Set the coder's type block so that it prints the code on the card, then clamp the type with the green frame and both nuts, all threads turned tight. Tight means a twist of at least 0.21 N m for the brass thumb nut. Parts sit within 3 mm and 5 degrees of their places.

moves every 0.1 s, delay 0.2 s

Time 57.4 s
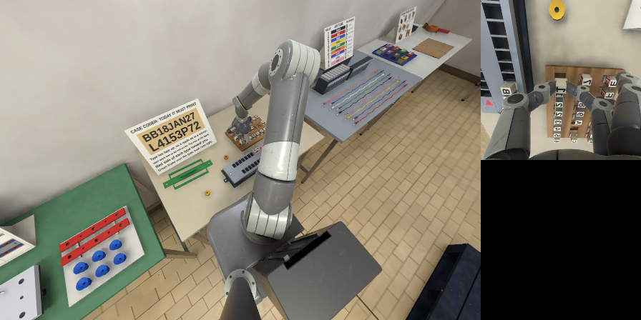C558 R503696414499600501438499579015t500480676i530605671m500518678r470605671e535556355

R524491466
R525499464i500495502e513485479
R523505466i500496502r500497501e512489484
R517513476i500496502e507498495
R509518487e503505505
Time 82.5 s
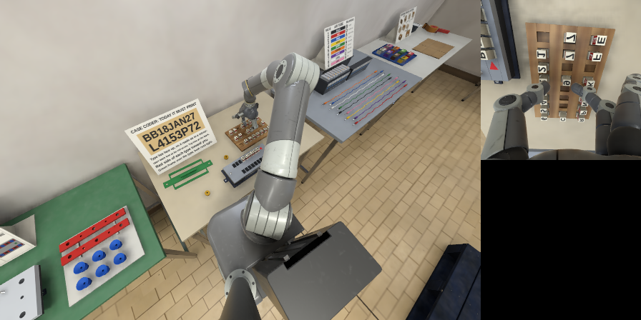C558 R514693439499600500438500579039t500468676i530619662m500530678r470624657e540566361

R507508546501501500500i500505496
R506513536i500503497
R504516524
R502514512i500505496
R500509504i500505496
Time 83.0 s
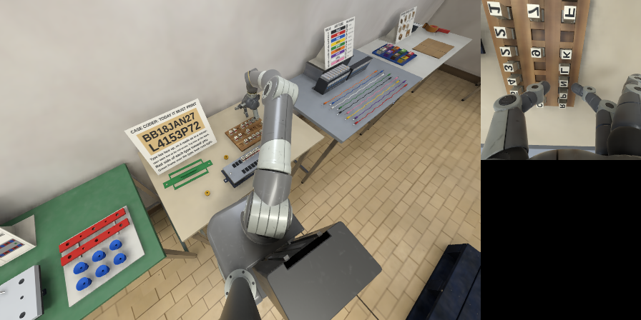C558 R518698462499600499439500579039t500468676i530620661m500530678r470624657e535588372

R500504501
Ri500503497
Ri500502498
hold
R500501500t500504500m500496500
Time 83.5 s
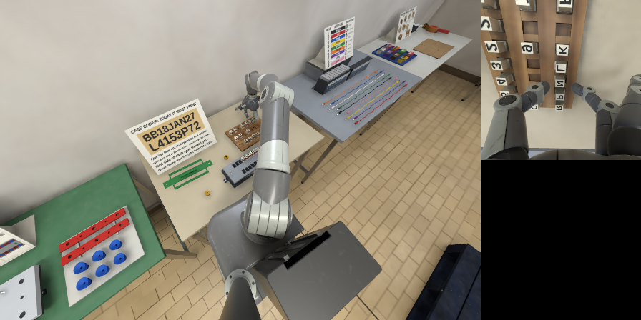C558 R518701465499600500439499579039t500468676i530623658m500530678r470624657e534594374

R500507499t500512500m500488500
R501512498500501500500
R501513499t500512500m500488500
R500510499t500502499i500499501m500496499
Rt500504498i500495504m500492497r500496504
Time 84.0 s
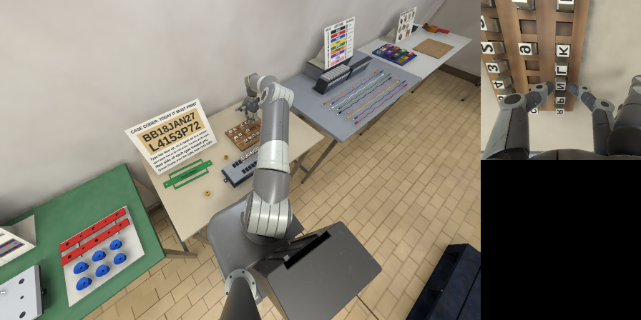C558 R518705464499600500439499580020t500477676i530625657m500520678r470624657e534595375

Rt500507497i500493506m500487494r500493506
Rt500509497i500493506m500486495r500493506
Ri500492506r500492506
R500495500i500492506r500492506
R500488500i500492506r500492506
